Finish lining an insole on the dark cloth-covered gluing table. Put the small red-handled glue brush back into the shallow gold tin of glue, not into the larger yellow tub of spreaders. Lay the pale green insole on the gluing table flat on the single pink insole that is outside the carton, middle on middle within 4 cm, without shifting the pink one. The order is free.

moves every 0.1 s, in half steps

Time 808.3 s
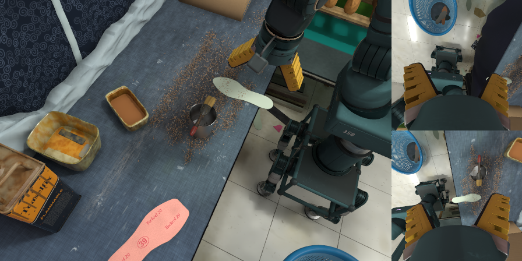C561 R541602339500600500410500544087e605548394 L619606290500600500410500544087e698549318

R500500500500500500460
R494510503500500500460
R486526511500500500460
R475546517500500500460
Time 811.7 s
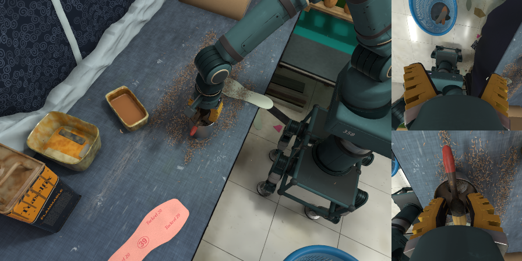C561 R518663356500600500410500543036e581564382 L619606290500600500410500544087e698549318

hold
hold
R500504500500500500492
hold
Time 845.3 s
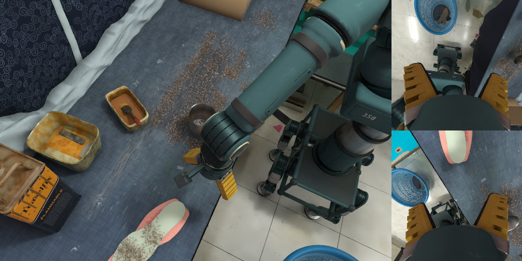C561 R518650302497600497428500570084e577556347 L619579290500600500410500544087e698523318

hold
hold
hold
hold
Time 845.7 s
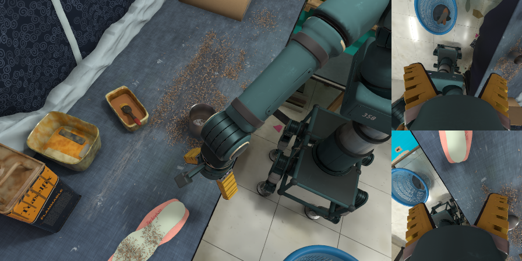C561 R518650302497600497428500570084e577557347 L619579290500600500410500544087e698523318

hold
hold
hold
hold
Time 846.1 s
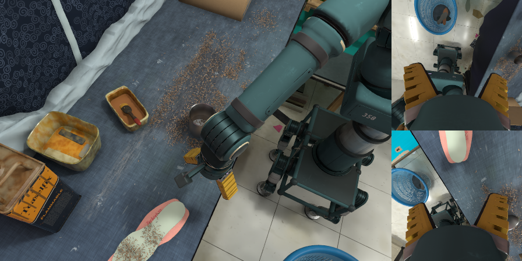C561 R518650302497600497428500570084e577557347 L619579290500600500410500544087e698523318

hold
hold
hold
hold
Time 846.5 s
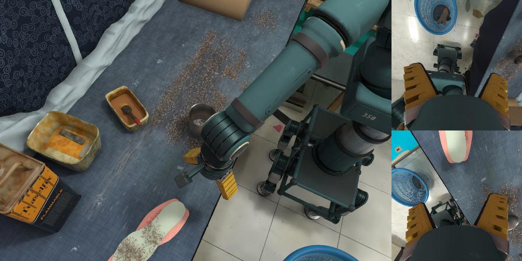C561 R518650302497600497428500570084e577557347 L619579290500600500410500544087e698523318

hold
hold
hold
hold
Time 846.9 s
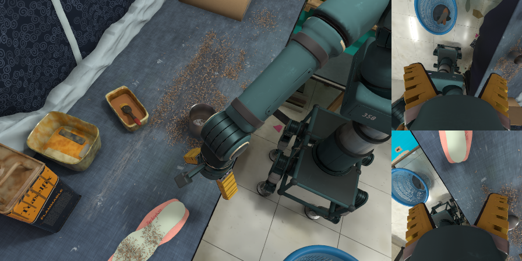C561 R518650302497600497428500570084e577557347 L619579290500600500410500544087e698523318

done
